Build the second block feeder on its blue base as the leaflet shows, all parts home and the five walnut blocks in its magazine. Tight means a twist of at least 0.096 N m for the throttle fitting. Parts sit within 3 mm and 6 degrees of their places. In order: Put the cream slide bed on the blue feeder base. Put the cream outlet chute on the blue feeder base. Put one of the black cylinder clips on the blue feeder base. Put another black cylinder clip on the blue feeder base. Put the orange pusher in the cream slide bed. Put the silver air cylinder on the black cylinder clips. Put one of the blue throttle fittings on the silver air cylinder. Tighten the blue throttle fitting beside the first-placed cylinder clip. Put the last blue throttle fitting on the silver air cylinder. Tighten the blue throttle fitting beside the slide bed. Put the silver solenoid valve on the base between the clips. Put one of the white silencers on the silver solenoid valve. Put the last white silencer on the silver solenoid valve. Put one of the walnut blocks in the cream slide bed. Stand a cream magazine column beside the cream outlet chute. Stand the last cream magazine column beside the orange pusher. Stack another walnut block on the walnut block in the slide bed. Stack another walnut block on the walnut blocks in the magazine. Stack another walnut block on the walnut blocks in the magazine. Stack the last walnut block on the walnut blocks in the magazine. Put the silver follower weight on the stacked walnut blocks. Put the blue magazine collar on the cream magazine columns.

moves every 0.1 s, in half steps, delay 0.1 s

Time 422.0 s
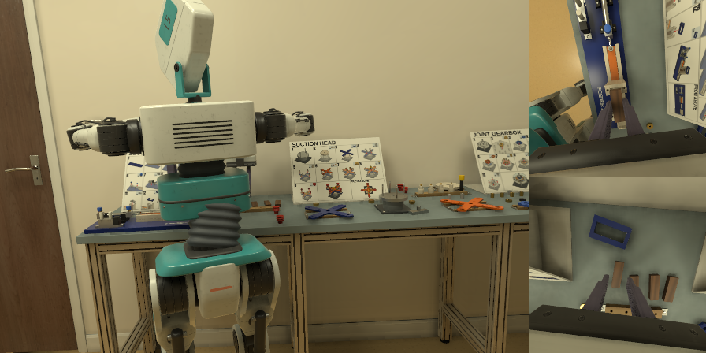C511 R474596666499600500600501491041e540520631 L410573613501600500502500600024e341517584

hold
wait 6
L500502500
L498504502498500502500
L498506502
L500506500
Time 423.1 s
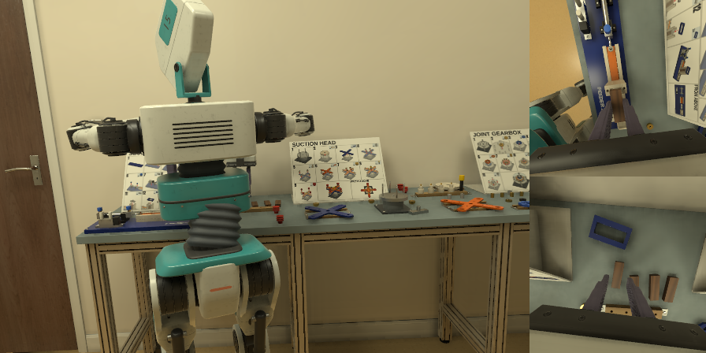C511 R474596666499600500600501491041e540520631 L410573613500600499502501600024e341518585

L500506498
L500506500
L500506500
L500506500
L500506500
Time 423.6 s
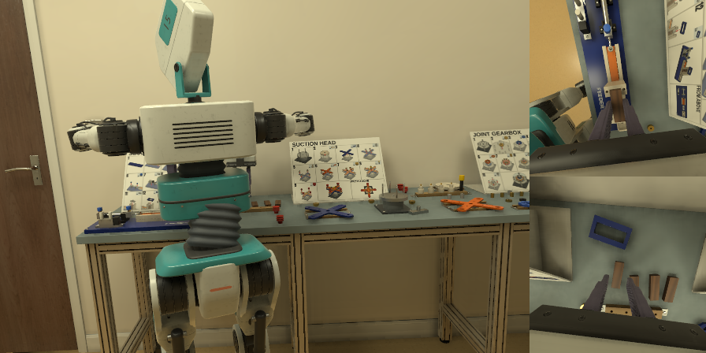C511 R474596666499600500600501491041e540520631 L410575613500600499502501600024e341519585

L500508500
L500510500
L500512500
L500512498
L500510498
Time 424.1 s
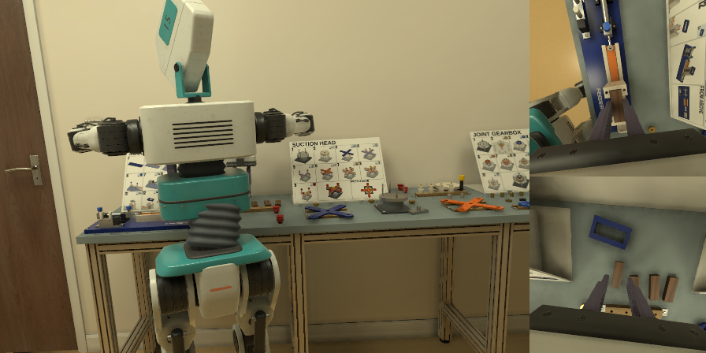C511 R474596666499600500600501491041e540520631 L410578613500600499502501600024e341520585

L500510500
L500512500
L500512500
L500510500
L500510500
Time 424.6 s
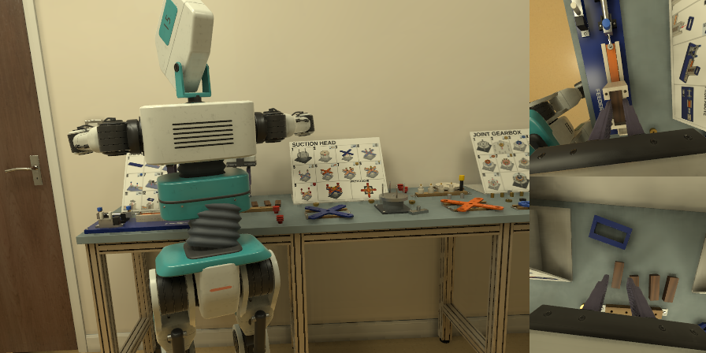C511 R474596666499600500600501491041e540520631 L410581613500600499502501600024e341522584

L500512500
L500512500
L500510500
L500510500
L500510500
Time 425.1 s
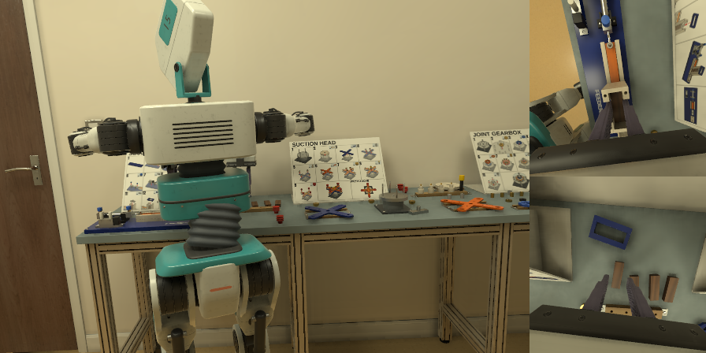C511 R474596666499600500600501491041e540520631 L410584613500600499502501600024e341523584

L500510500
L500512500
L498512500
L500512500
L500510500
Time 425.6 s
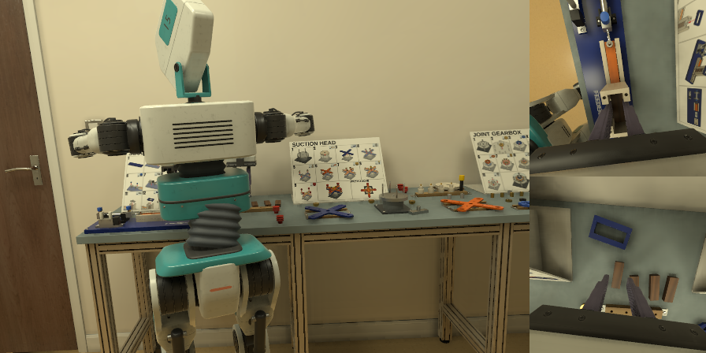C511 R474596666499600500600501491041e540520631 L410587613500600499502501600024e341525584

L500510500
L500510500
L500512500
L500512500
L500512500
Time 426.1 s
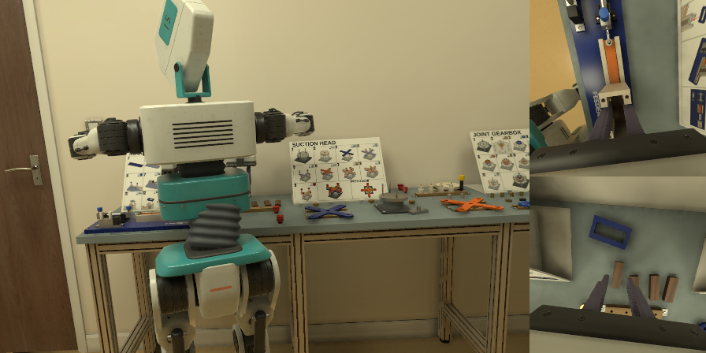C511 R474596666499600500600501491041e540520631 L410590613500600499502501600024e341526584

L500510500
L500510500
L500512500
L500512500
L502510500
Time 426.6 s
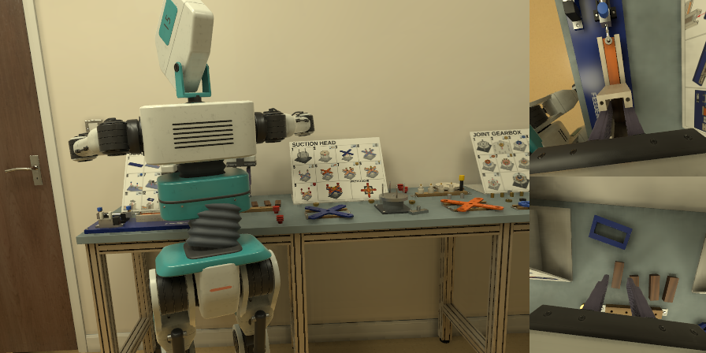C511 R474596666499600500600501491041e540520631 L410593613500600499502501600024e341528583

L502510500
L500512500
L500512500
L500510500
L500510500
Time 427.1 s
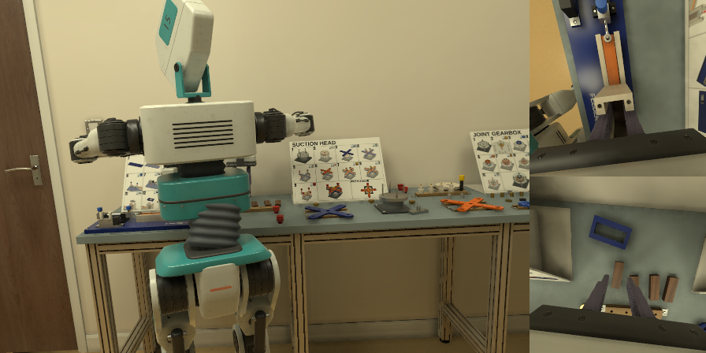C511 R474596666499600500600501491041e540520631 L410596613500600499502501600024e341530583

L500510500
L500510500
L500510502
L500510502
L500510500
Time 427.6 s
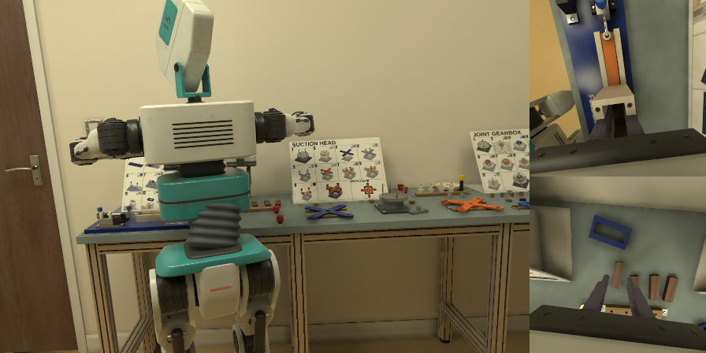C511 R474596666499600500600501491041e540520631 L410599613500600499502501600024e341531583

L498508500
L498506500
L500506500
hold
L500500500
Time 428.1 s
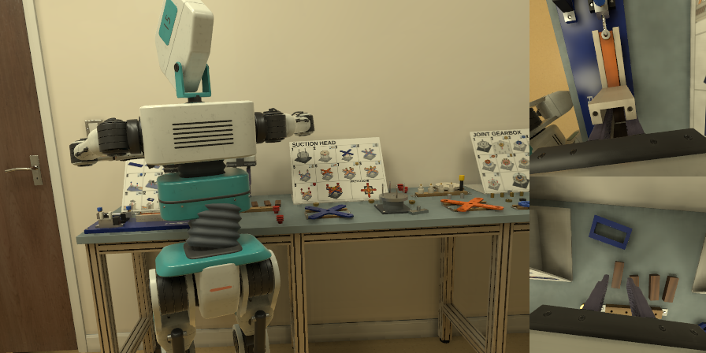C511 R474596666499600500600501491041e540520631 L410601613500600499502501600024e341532583

hold
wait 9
L500500500500500500515
L500500500500500500514
hold
hold
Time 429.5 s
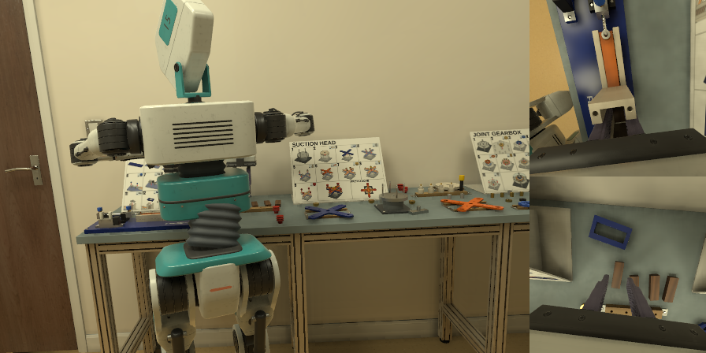C511 R474596666499600500600501491041e540520631 L410601613500600499502501600039e341532583

hold
R500508500 L500486500
R500520500 L500466500
R500534500500502500500 L500440500
R500544498 L500422500
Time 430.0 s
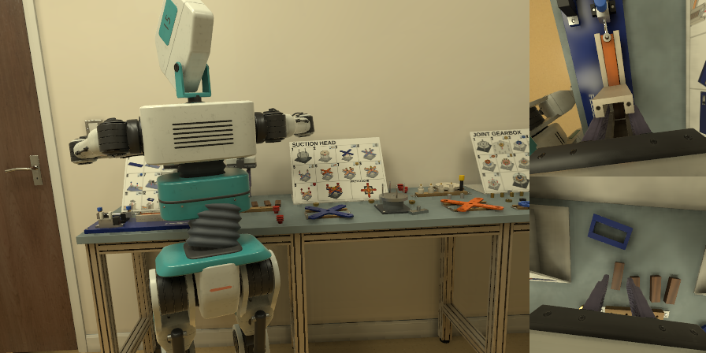C511 R474601666500600500600500490041e540522632 L410593613500600499502501600038e341528583

R498540498500502500500 L500412500
R500530500 L500412500
R500518502 L500428500
R500512500 L500448500
L500470500
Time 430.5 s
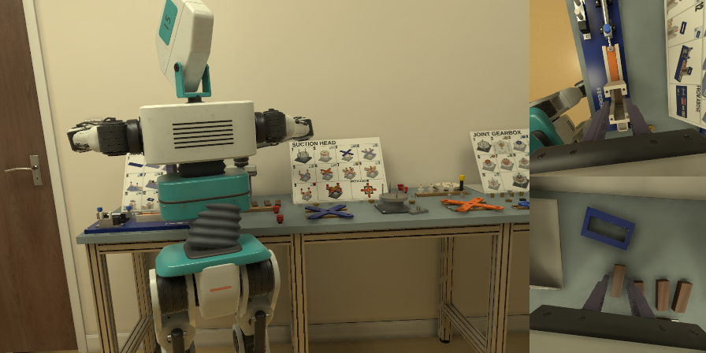C511 R474608666500600500599500489041e539525632 L410572613500600499502501600038e341518585

L500488500
L500498500
hold
R500500502500502500460
R500500500500502500460
R500500500500500500460
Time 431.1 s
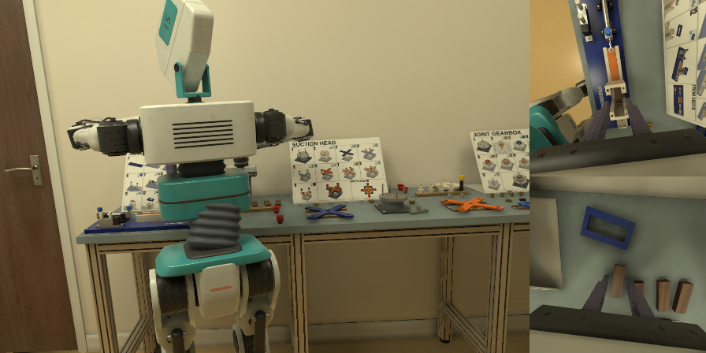C511 R474608666500600500599500489041e539525632 L410571613500600499502501600038e341517585

R500500500500500500464
hold
hold
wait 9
R500480500 L488500494
R498456498 L476498488
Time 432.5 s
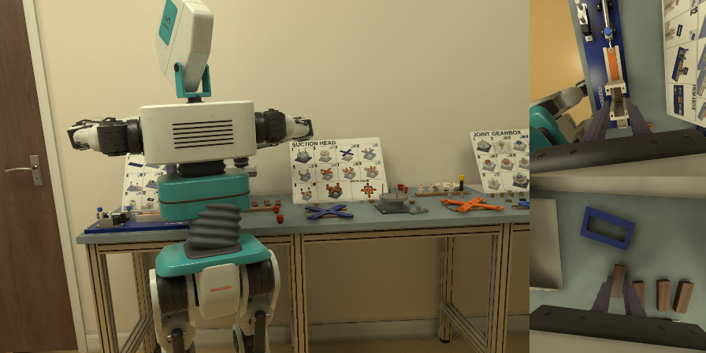C511 R474608666500600500599500489024e539524632 L409571613500600499502501600038e340517584

R488436490500508500500 L466498481
R478426482500516498500 L458498477
R472422477500520498500 L454498477
R469422473500524500500 L452500477
R469424473500524500500 L454500477
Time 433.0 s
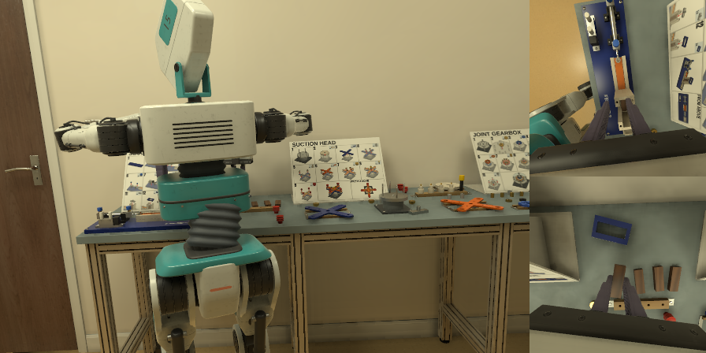C511 R469589662500600501597500476024e537517633 L398570608500600500502500600038e331518574

R465430473498524500500e478464508 L454498477500500500500
R461452469498526500500 L452498477
R457478463500530500500 L454500477
R455492463500530500500 L454500477
R455492465498530500500 L454498477
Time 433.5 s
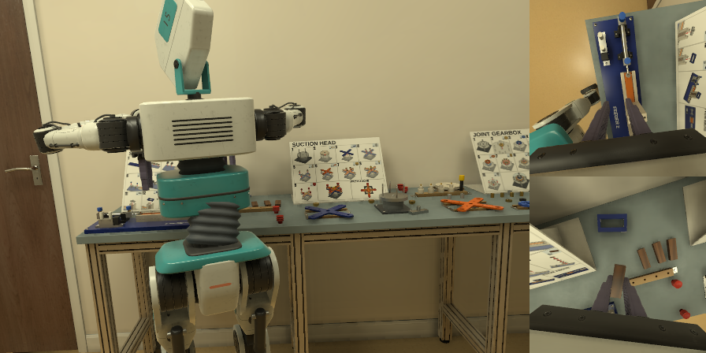C511 R458576653500600501588500452024e530511635 L385570601501600500502500600038e322517560

R457492465498530502500 L454500477
R457494465500530502500 L454500477
R457494463500530500500 L454498477
R455494463500530500500e458486505 L454498477
R455494463500528500500 L454500477
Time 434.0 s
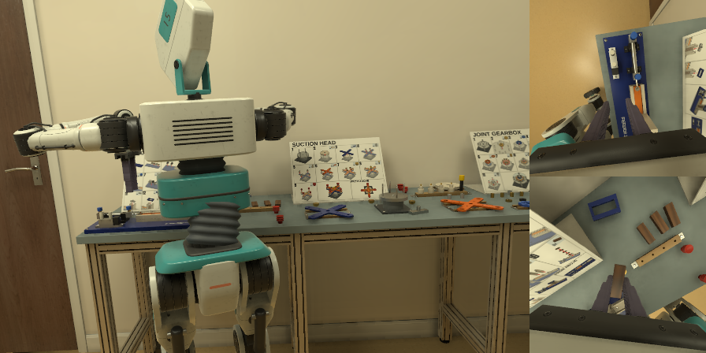C511 R446574643500600500570500429024e519509638 L372570595501600500502500600038e316518544

R455494465500528500500 L454498477
R455492465500530502500 L454496477
R457494463500530502500 L452500477
R457494463498530500500 L452500477500502500500
R455494463498530500500 L454500477
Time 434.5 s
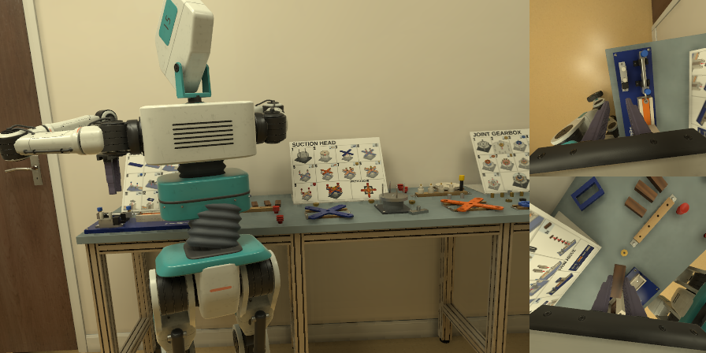C511 R433572633500600501547500412024e507507638 L359569589501600500502500600038e314517528

R455494463500530502500 L454498477
R457494465502530502500 L454498477
R459494465500530500500 L454498477
R457494463500530500500 L454500477
R453496461500530500500 L452500477
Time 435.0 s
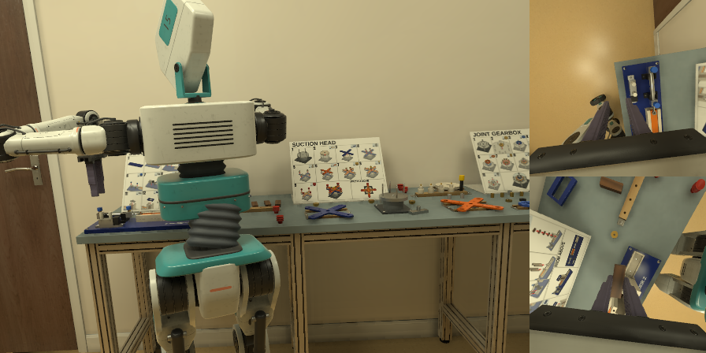C511 R421570623500600500520500402024e494504637 L346569582501600500503500600038e315516513

R453500461500528502500 L454498477
R457510467500520502500 L462498481
R465518475500512500500 L472498487
R478518482498506500500 L482498492
R488512490500504502500 L492500496
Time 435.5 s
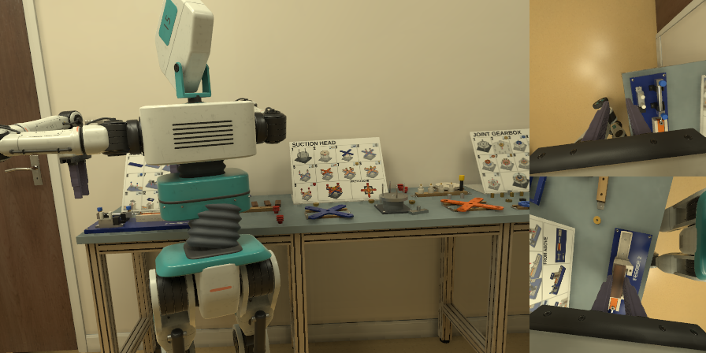C511 R410572614501600500500500400024e482505634 L336569577501600500503500600038e317515505

L496500498
R500502498500500500500
hold
hold
hold
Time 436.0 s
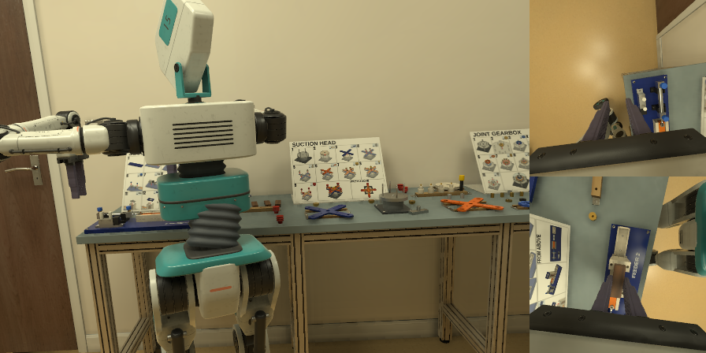C511 R409574613500600500499500400024e482505634 L335569577501600500503500600038e317515505

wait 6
R498502502
R498506502
R500506500
R500506500
R500506500
R500506500
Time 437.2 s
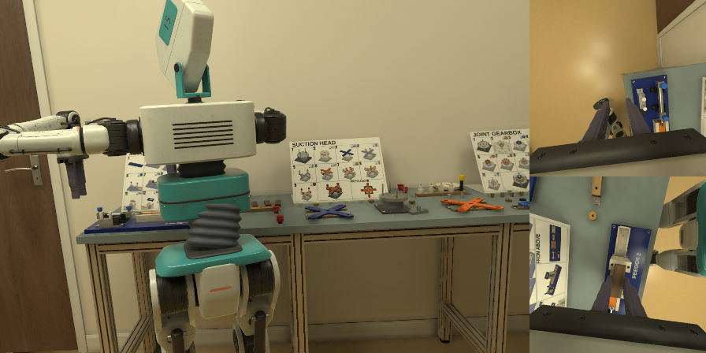C511 R409575613500600500499500400024e482506634 L335569577501600500503500600038e317515505

R500506500
R500508500
R500510500
R500512500
R500512500
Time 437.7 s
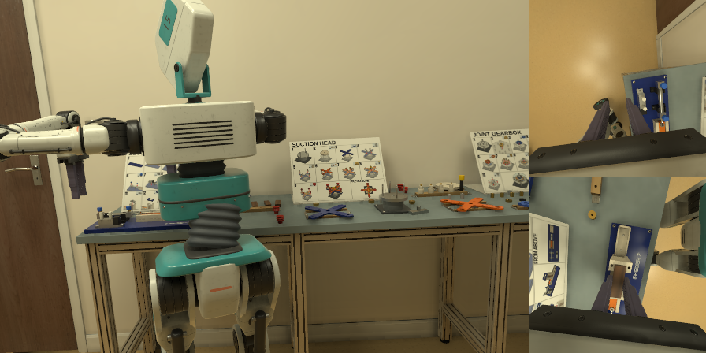C511 R409577613500600500499500400024e482507634 L335569577501600500503500600038e317515505

R500510500
R500510500
R498512500
R498512500
R500510500
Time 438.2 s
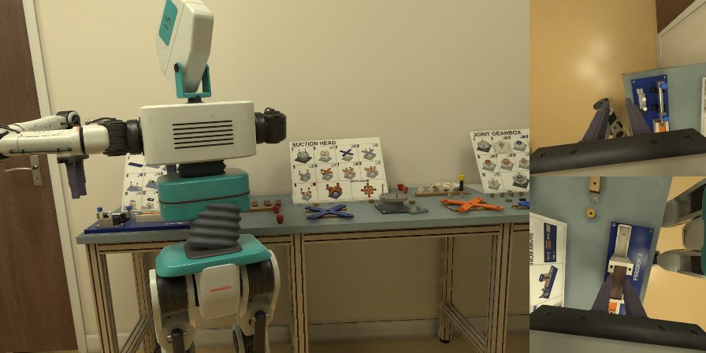C511 R409581613500600500499500400024e481509634 L335569577501600500503500600038e317515505

R500510500
R500512500
R500512500
R500512500
R500510500
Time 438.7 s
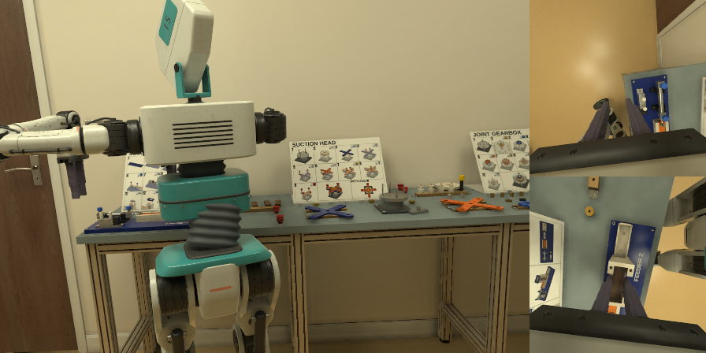C511 R409584613500600500499500400024e481511634 L335569577501600500503500600038e317515505

R500510500
R500512500
R500512500
R500510500
R500510500
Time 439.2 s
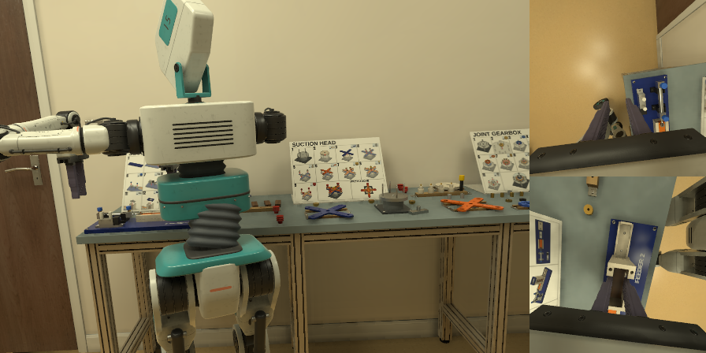C511 R409587613500600500499500400024e481512634 L335569577501600500503500600038e317515505

R500512500
R500512500
R502510500
R502510500
R500510500
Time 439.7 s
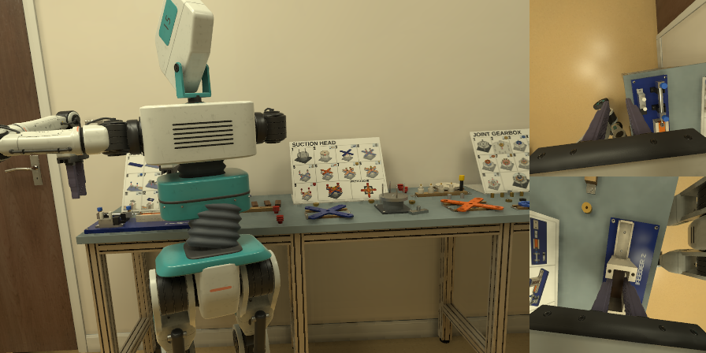C511 R409590613500600500499500400024e481514634 L335569577501600500503500600038e317515505

R500510500
R500512500
R500512500
R500510500
R500510500
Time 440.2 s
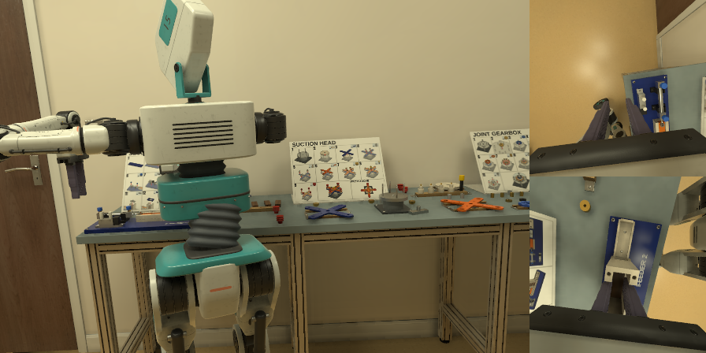C511 R409593613500600500499500400024e481515634 L335569577501600500503500600038e317515505

R500512500
R500512500
R500510500
R500510500
R498510500
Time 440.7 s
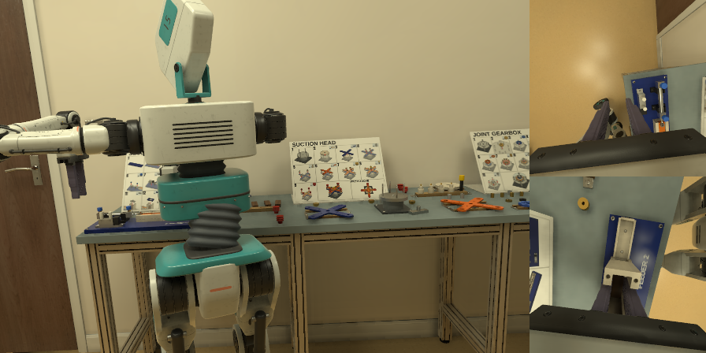C511 R409596613500600500499500400024e481517634 L335569577501600500503500600038e317515505

R498508500
R500506500
R502506500
R502506500
hold
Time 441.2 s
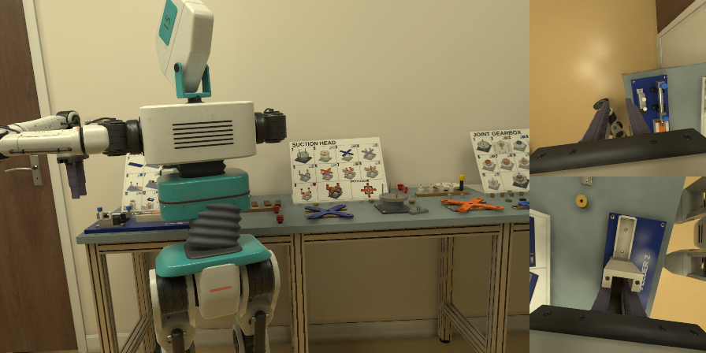C511 R409598613500600500499500400024e481518634 L335569577501600500503500600038e317515505

hold
R500500500
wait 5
R500500500500500500515
R500500500500500500514
hold
hold
hold
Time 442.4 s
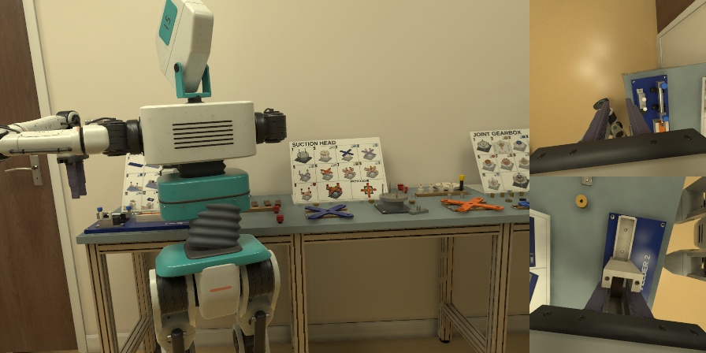C511 R409598613500600500499500400038e480518634 L335569577501600500503500600038e317515505

hold
R500492500
R502478500
R502454500
R500426500
R498408500
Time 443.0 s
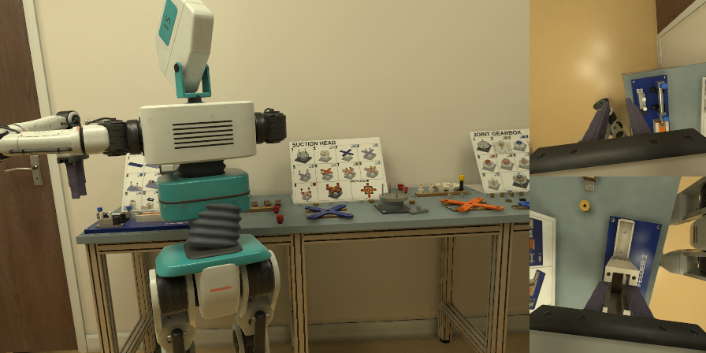C511 R409588613500600500499500400038e481513634 L335569577501600500503500600038e317515505

R498404500
R500426500
R500466500
hold
hold
